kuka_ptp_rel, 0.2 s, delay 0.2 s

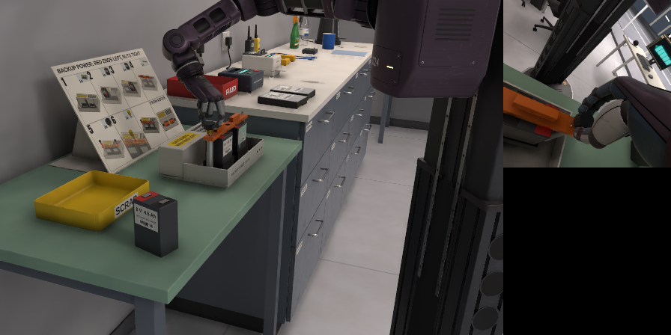R joints 97 58 -126 81 133 -80 -126, 407 -301 152, 0 0 -100, -70 71 0, 20, tips 11 23 104, 20 54 105, 6 57 105, -9 36 47, -18 35 43. Torso joints 756. Base. Camera 548 866 484, -19 -92 -35, -98 19 4

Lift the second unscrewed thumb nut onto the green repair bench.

PTP_REL {A1 1.51, A2 4.11, A3 0.89, A4 3.05, A5 1.01, A6 3.97, A7 9.17}
GRIP(4.3)
